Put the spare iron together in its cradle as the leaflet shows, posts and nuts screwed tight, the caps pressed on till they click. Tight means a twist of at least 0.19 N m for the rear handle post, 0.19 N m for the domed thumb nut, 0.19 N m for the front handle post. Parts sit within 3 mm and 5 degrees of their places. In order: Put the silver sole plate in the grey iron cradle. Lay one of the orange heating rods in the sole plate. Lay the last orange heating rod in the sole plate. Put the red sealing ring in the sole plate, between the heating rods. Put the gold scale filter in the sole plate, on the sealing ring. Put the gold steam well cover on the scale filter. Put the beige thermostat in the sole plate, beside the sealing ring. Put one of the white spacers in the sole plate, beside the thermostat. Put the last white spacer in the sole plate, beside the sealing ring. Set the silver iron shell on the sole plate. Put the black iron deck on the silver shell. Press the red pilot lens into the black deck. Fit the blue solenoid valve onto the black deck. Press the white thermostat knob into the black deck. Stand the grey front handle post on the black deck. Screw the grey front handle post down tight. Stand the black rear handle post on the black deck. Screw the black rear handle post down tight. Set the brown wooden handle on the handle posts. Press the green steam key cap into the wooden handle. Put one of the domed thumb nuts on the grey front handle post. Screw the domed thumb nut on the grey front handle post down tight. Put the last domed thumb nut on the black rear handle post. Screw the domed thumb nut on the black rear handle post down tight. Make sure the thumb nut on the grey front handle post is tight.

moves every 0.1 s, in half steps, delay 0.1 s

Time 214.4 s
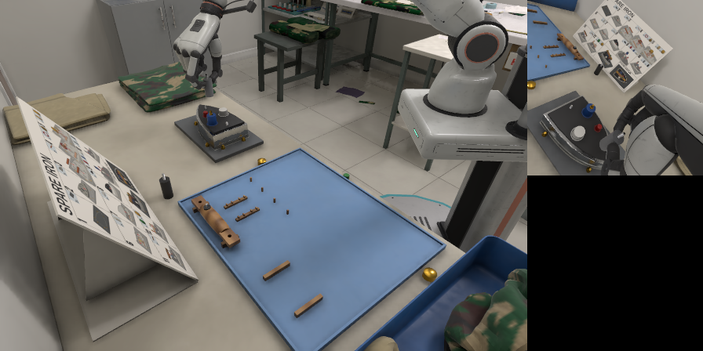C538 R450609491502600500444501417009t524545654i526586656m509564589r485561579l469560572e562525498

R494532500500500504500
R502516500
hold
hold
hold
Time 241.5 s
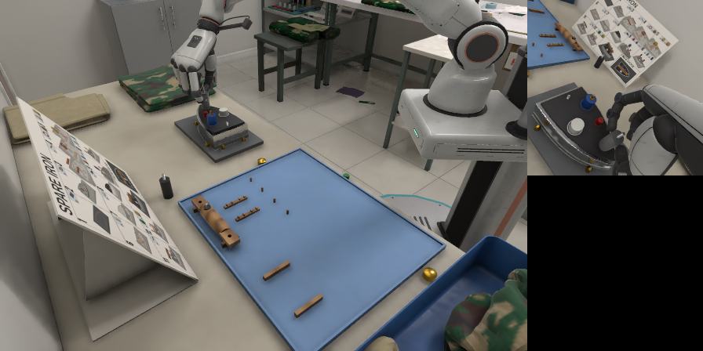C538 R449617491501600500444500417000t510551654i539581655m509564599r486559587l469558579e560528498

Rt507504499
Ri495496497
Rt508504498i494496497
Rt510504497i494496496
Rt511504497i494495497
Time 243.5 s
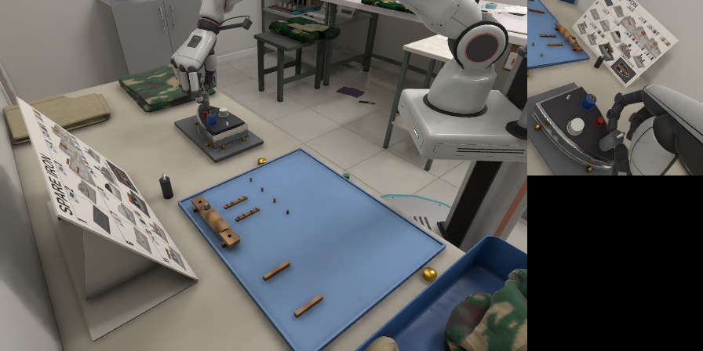C538 R449617491501600500444500417000t510551653i539581655m509564599r486559587l469558579e560528498

Rt507504499i495495498
R502500500t508504498i495496497
Rt509503498i494496497
Rt510504497i494496496
Rt510505497i493495497
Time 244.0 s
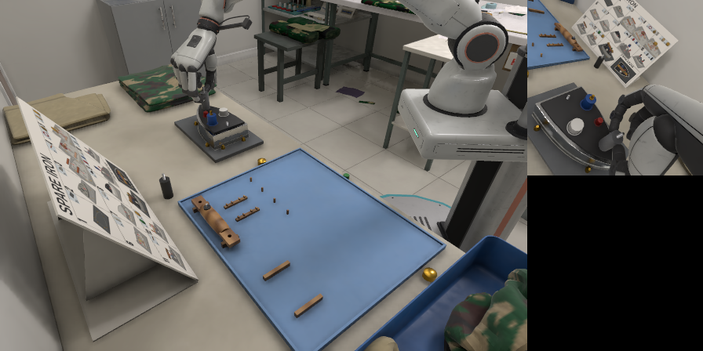C538 R448617491501600500444500417005t515547654i533584656m509564599r486559587l469558579e560528498

Rt510506497i494495497
Rt509507498
Rt505500500i498501500
Rt503497500i499503501
Rt502495499i499505500
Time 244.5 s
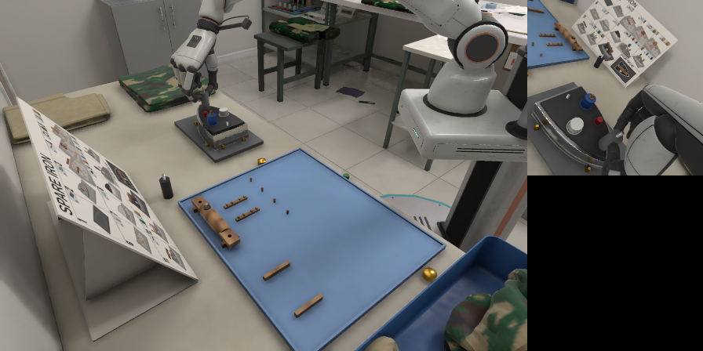C538 R448617491501600500444500417009t524544655i525587656m509564599r486559587l469558579e560528498

Rt499496500i501504500
Rt493499500i507501500
Rt486503500i512497500
Rt485506500i514494500
Rt490507499i508494499
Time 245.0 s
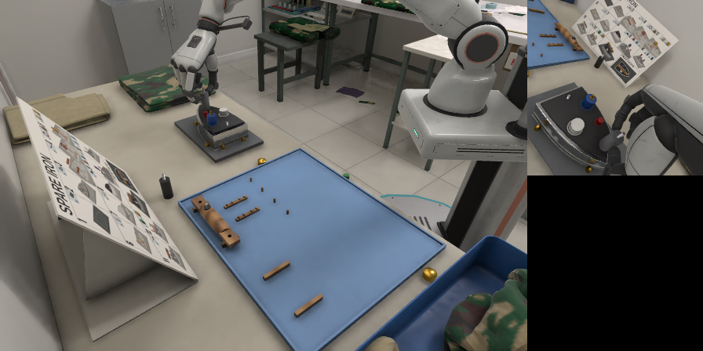C538 R449618491501600500444500417013t514542654i535589656m509564599r486559587l469558579e560528498

Rt498507499i501493498
Rt504509499i496492498
Rt506509499i495492498
Rt506505499
Rt507504498i496495497
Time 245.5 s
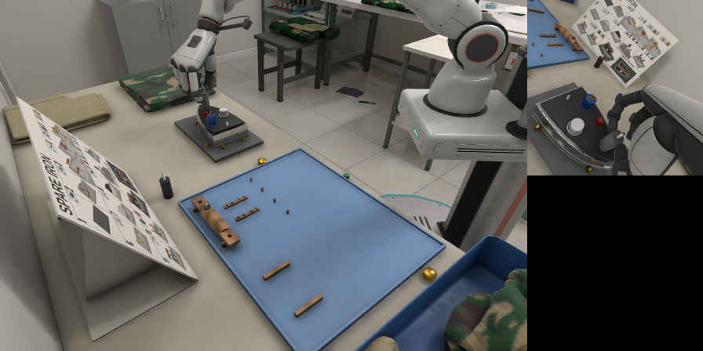C538 R449617491501600500444500417000t510551654i538581656m509564599r486559587l469558579e560528498

Rt508503498i495496497
Rt509504498i495496497
Rt510504498i494496497
Rt510505497i494495497
Rt510505497i494495497
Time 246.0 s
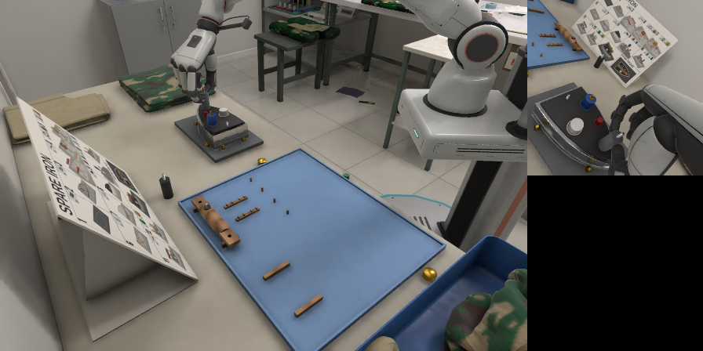C538 R448617491501600500444500417006t517547655i532584656m509564599r486559587l469558579e560528498

Rt509506497i496494497
Rt508507497
Rt504499500i499502500
Rt503496500i499505500
Rt501495500i499505500
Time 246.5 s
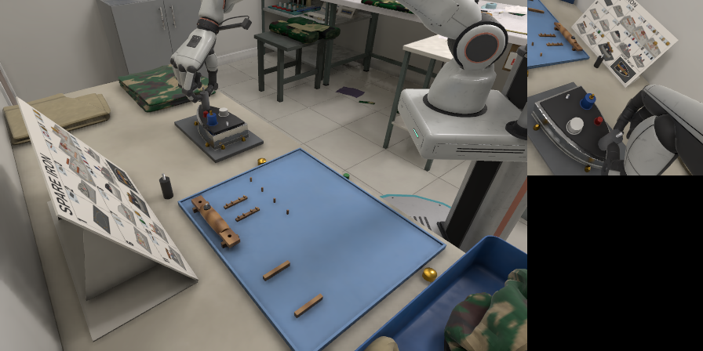C538 R448617491501600500444500417010t525544655i525587656m509564599r486559587l469558579e560528498

Rt495497500i503503500
Rt488501500i510499500
Rt485505500i514495500
Rt488506500i512494500
Rt495507499i505493499
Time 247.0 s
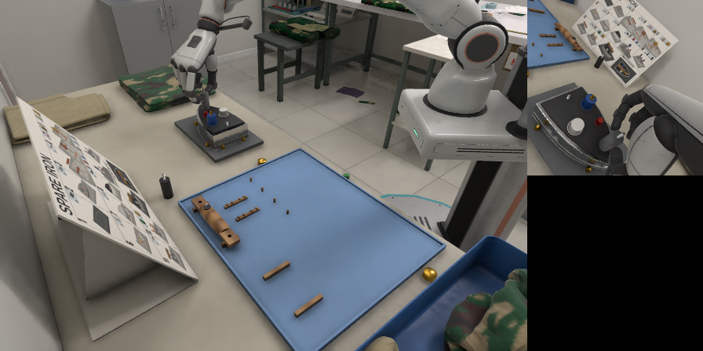C538 R449618491501600500444500417010t511544654i538587656m509564599r486559587l469558579e560528498

Rt502508498i498492498
Rt506509498i495491497
Rt507506499i495494498
hold
Rt507504498i495496497
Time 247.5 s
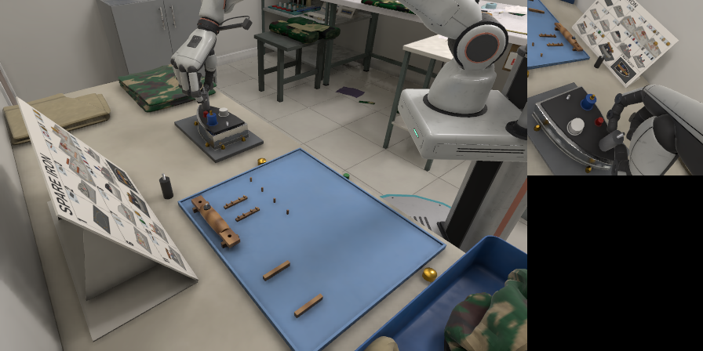C538 R449617491501600500444500417001t511550654i538581656m509564599r486559587l469558579e560528498

Rt508504498i495496497
Rt509504498i494496497
Rt510504497i494496497
Rt510505497i493495497
Rt510506497
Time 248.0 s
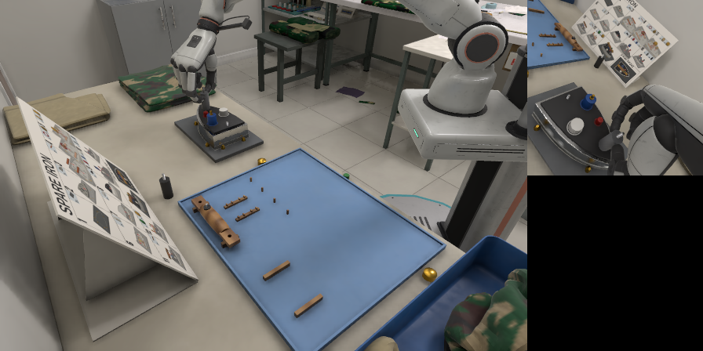C538 R448617491501600500444500417007t518546654i531585656m509564599r486559587l469558579e560528498

Rt508507497i497494497
Rt504499500i498501500
Rt503497500i499504500
Rt502496500i499505500
Rt498497500i502503500
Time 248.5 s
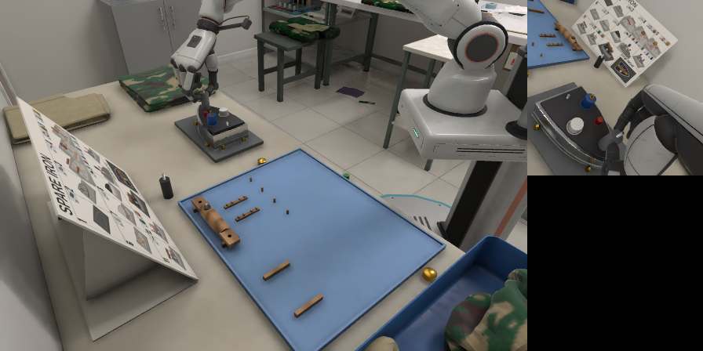C538 R449618491501600500444500417012t525543654i525588656m509564599r486559587l469558579e560528498

Rt492499500i508501500
Rt486503500i513497500
Rt485506500i513494500
Rt491507499i507493499
Rt499508499i500493499
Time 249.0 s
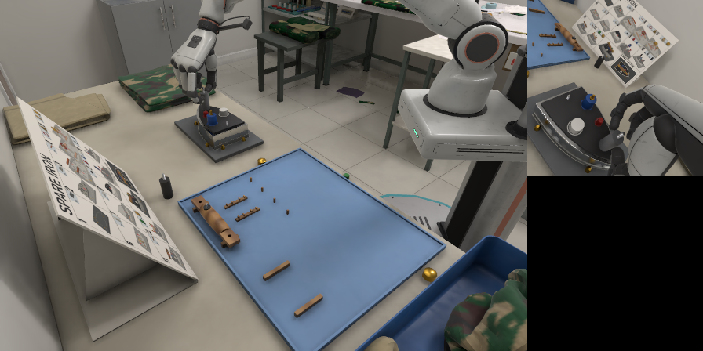C538 R449618491501600500444500417008t509545654i540586656m509564599r486559587l469558579e560528498

Rt505509498i495492497
Rt506508498i495492497
Rt506505499i496494498
Rt507504499i496495498
Rt508503498i495496497
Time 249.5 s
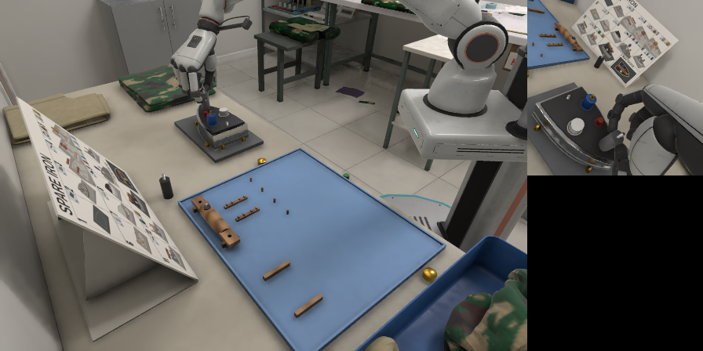C538 R449617491501600500444500417000t511551654i538581656m509564599r486559587l469558579e560528498

R502500500t509503498i494496497
Rt510504497i494496496
Rt511505497i494495497
Rt510506497i495495497
Rt509506497i496494497
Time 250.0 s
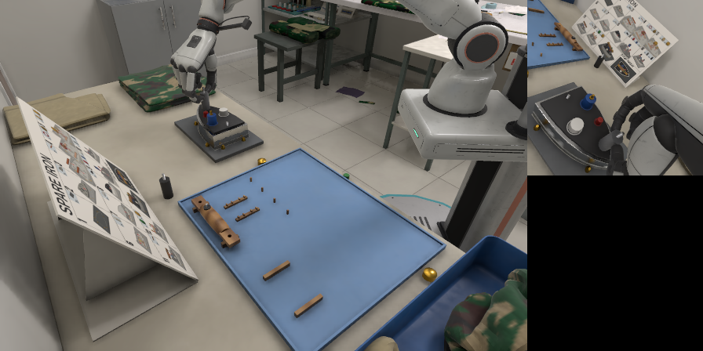C538 R448618491501600500444500417007t519546654i529585656m509564599r486559587l469558579e560528498

Rt507507497
Rt504498500i499502500
R504498498t502495500i499505500
Rt501496500i500505500
Rt494498500i505502500
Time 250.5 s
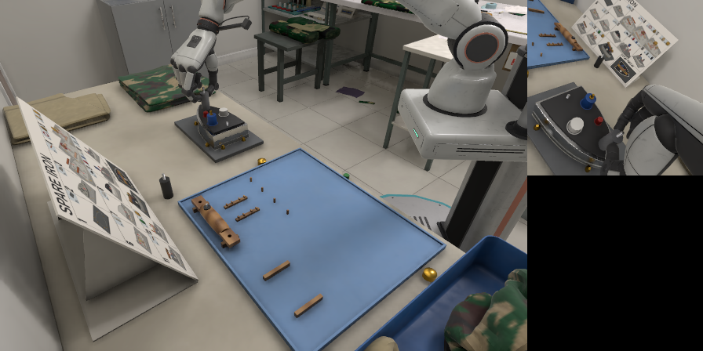C538 R449618491501600500444500417013t525542654i525589656m509564599r486559587l469558579e560528498

Rt487502500i511498500
Rt485505500i514495500
Rt489507500i510494500
Rt496507499i503494499
Rt503508498i497492498
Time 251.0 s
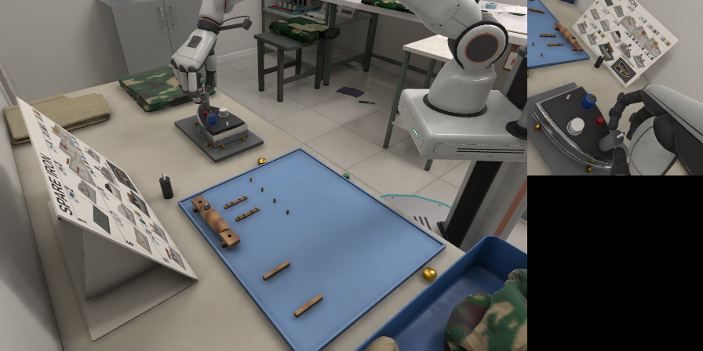C538 R449618491501600500444500417006t508547654i541585656m509564599r486559587l469558579e560528498

Rt506509498i495491497
Rt507505499i496494498
Ri496495498
Rt507503498i495496497
Rt508503498i494496497
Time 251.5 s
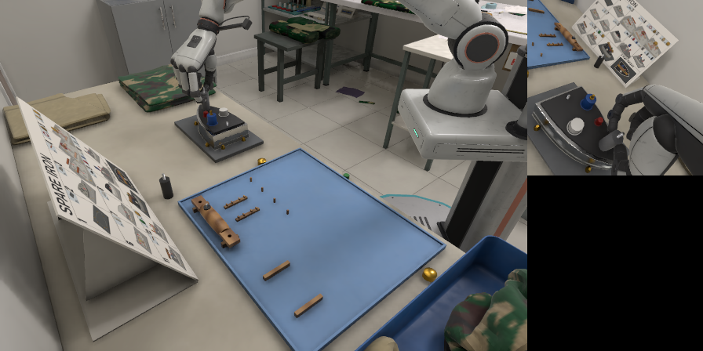C538 R448617491501600500444500417001t512550654i537582656m509564599r486559587l469558579e560528498

Rt510504498i494496497
Rt510504498i494496497
Rt510505497i494495497
Rt509506497
Rt508507497i498494497
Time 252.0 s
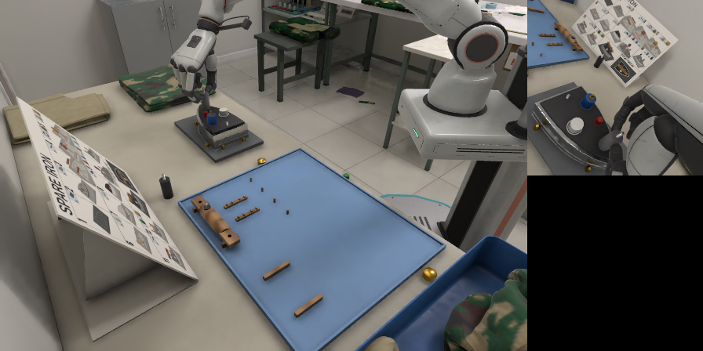C538 R448618491501600500444500417007t521546654i527585656m509564599r486559587l469558579e560528498

Rt504499500i498501500
Rt503496500i499504500
Rt502495500i499505500
Rt497497500i503503500
Rt490500500i509500500
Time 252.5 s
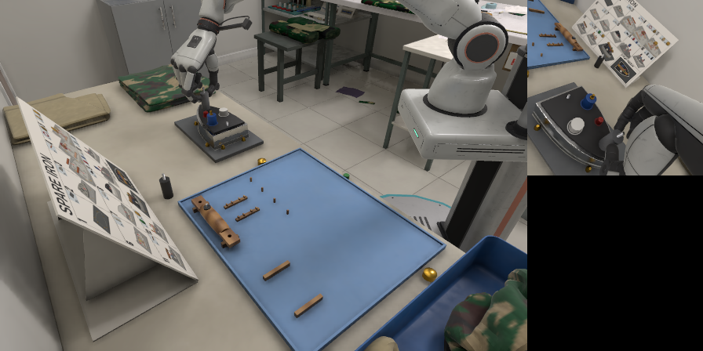C538 R449618491501600500444500417014t526541654i525590656m509564599r486559587l469558579e560528498

Rt485504500i514496500
Rt486506500i512494500
Rt493507499i506494499
Rt501508499i499493499
Rt506509498i495491497
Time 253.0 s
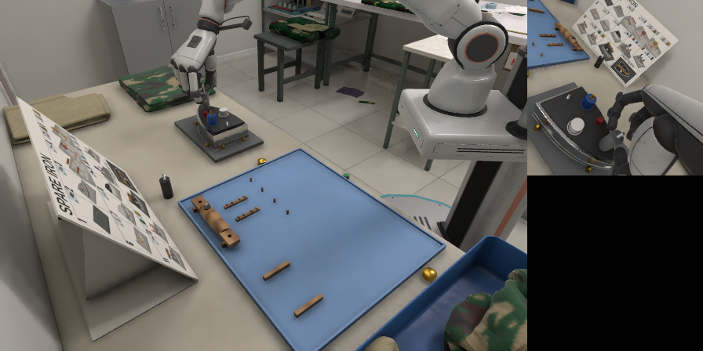C538 R449618491501600500444500417005t508548654i541584656m509564599r486559587l469558579e560528498

Rt507507499i495493498
Rt506505499
Rt507504498i496495497
Rt508503498i495495497
Rt509503498i494496497
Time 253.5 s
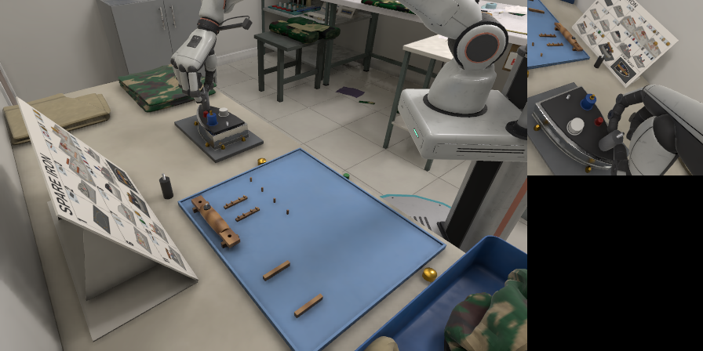C538 R448618491501600500444500417002t512550654i537582656m509564599r486559587l469558579e560528498

Rt510504498i493496497
Rt510505497i493495497
Rt510506497i495495497
Rt509507497i497494497
Rt505500500i498501500
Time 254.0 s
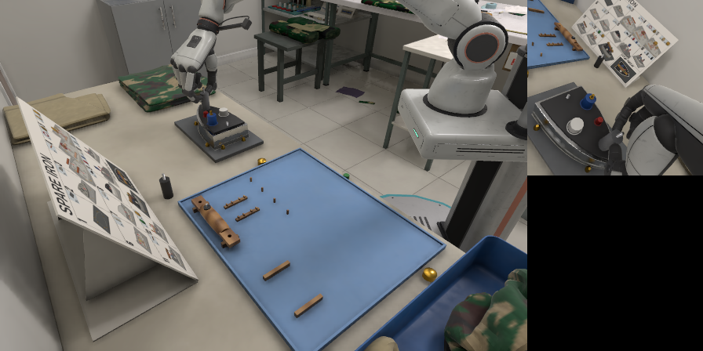C538 R448618491501600500444500417008t522545655i527585656m509564599r486559587l469558579e560528498

Rt503497500i499503500
Rt502495499i499505499
Rt499496499i501504499
Rt492499500i506501500
Rt486503500i512497500
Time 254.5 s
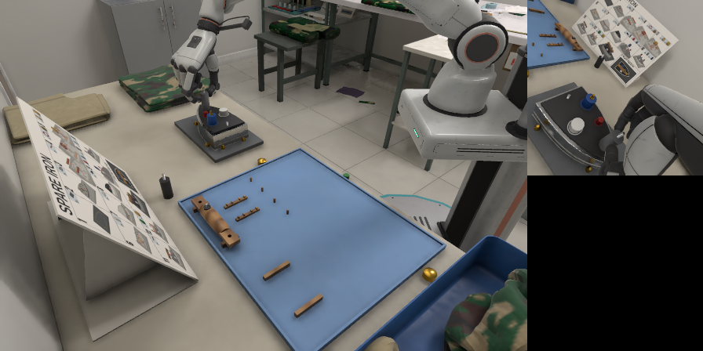C538 R449618491501600500444500417016t524540654i526591656m509564599r486559587l469558579e560528498

Rt485506500i514494500
Rt491507500i509494500
Rt499507499i502493499
Rt504509499i496492498
Rt506509498i495492497
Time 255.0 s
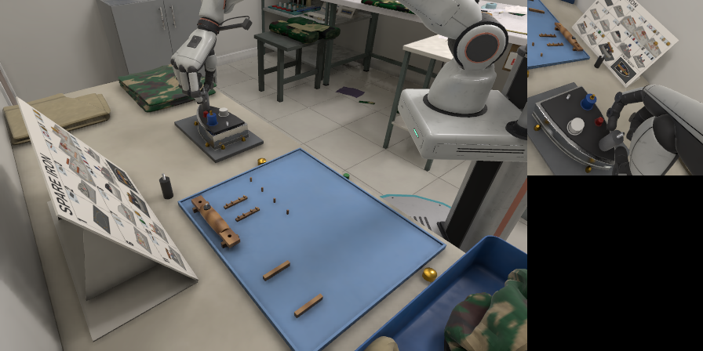C538 R449618491501600500444500417002t510549654i540582655m509564599r486559587l469558579e560528498

Rt506505499
Ri495495498
Rt507503498i494496497
R502500500t509503498i494496497
Rt510504497i494496497
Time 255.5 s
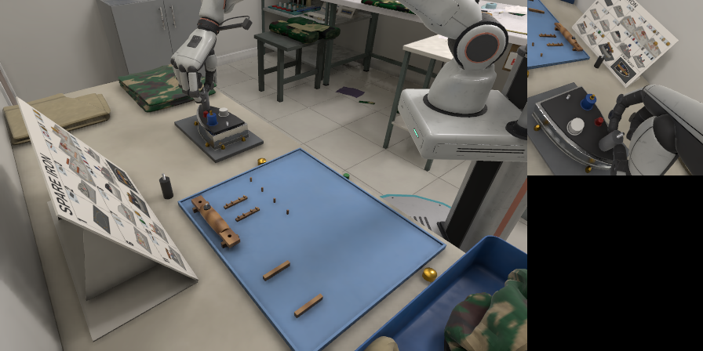C538 R449618491501600500444500417003t513549654i535583656m509564599r486559587l469558579e560528498

Rt510505497i494495497
Rt509506497i494495497
Rt509507497
hold
Rt504499500i499502500
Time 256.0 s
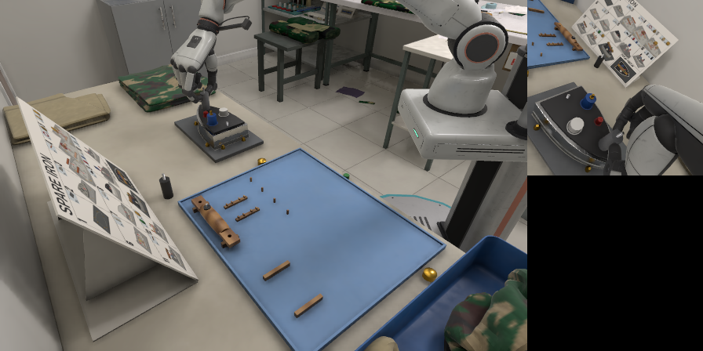C538 R448618491501600500444500417008t523545654i526585656m509564599r486559587l469558579e560528498

Rt503496500i499505500
Rt501495500i499505500
Rt495497500i503503500
Rt489501500i510499500
Rt485505500i514495500
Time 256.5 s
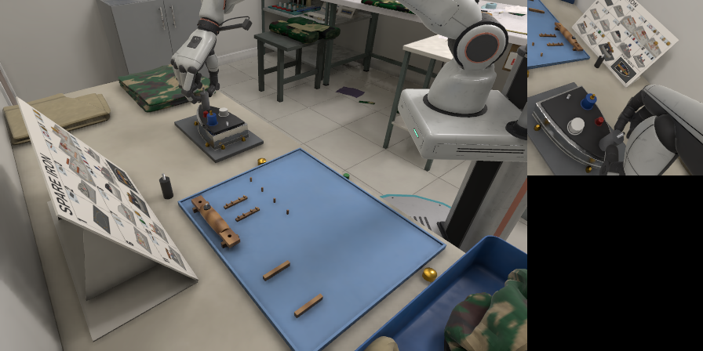C538 R449618491501600500444500417015t522540654i527591656m509564599r486559587l469558579e560528498

Rt487506500i512494500
Rt495507499i505493499
Rt502508498i498492498
Rt506509498i494491497
Rt507506499
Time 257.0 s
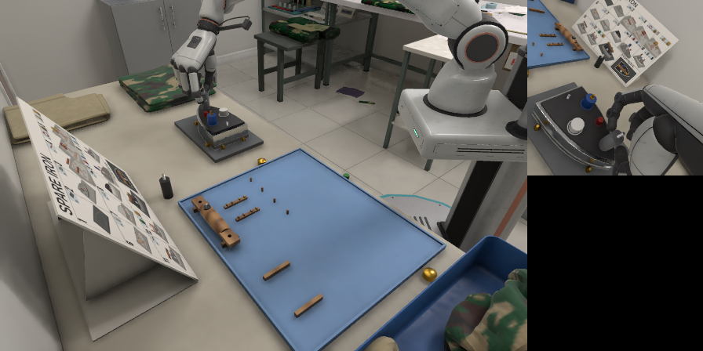C538 R449618491501600500444500417001t510550653i539581655m509564599r486559587l469558579e560528498

Ri496495498
Rt507504498i496495497
Rt508503498i495496497
Rt509503498i493496497
Rt510504498i493496497
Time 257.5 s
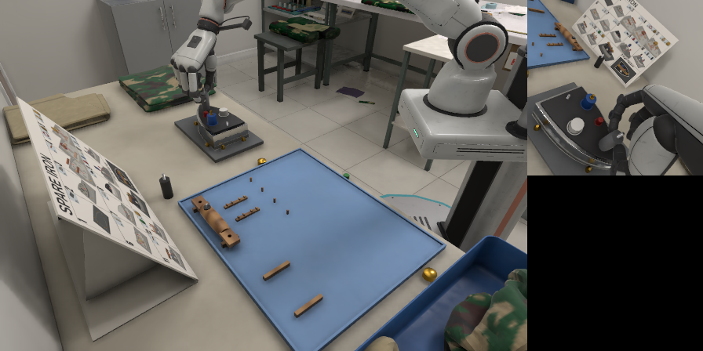C538 R448618491501600500444500417004t514548654i535583656m509564599r486559587l469558579e560528498

Rt510505497i494495497
Rt509506497i495495497
Rt508507497
Rt504499500i498501500
Rt503497500i499504500
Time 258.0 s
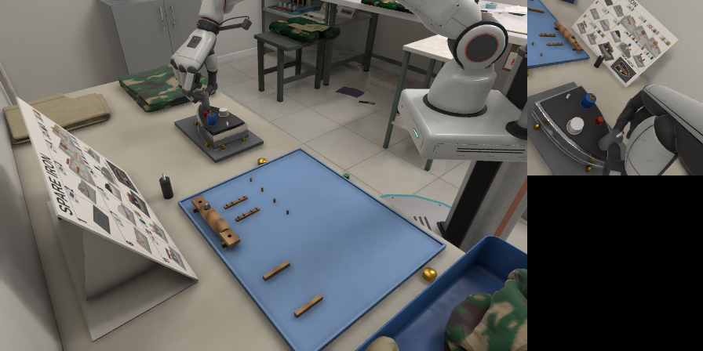C538 R448618491501600500444500417008t523545654i525585656m509564599r486559587l469558579e560528498

Rt502495500i499505500
Rt499497500i502503500
Rt492499500i508500500
Rt486503500i513497500
Rt485506500i513494500
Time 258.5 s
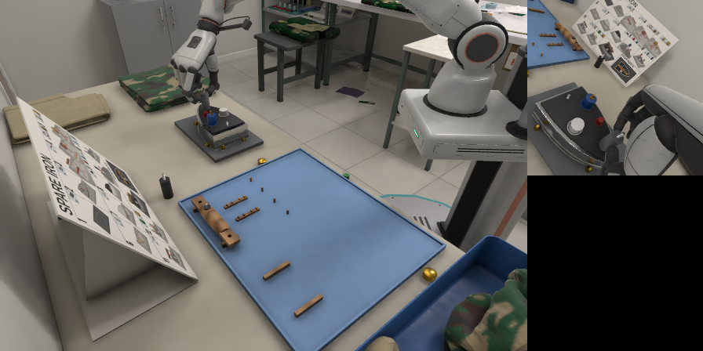C538 R449618491501600500444500417015t520541654i531590656m509564599r486559587l469558579e560528498

Rt491507499i507494499
Rt499508499i500493499
Rt505509498i496492497
Rt506508498i495492497
Rt506505499i496494498
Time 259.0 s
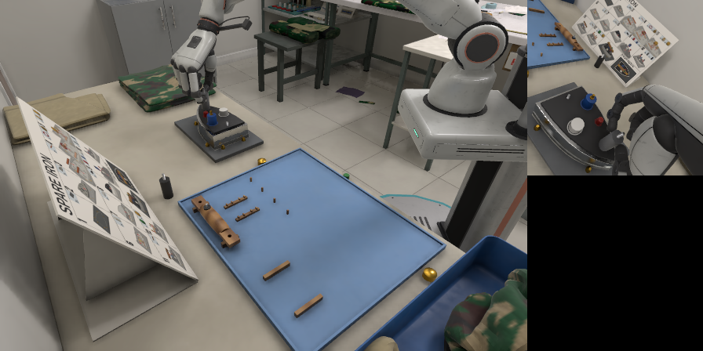C538 R449618491501600500444500417000t510551654i539581655m509564599r486559587l469558579e560528498

Rt507504499i496495498
Rt508503498i495496497
Rt509503498i494496497
Rt510504498i493496497
Rt510505497i493495497
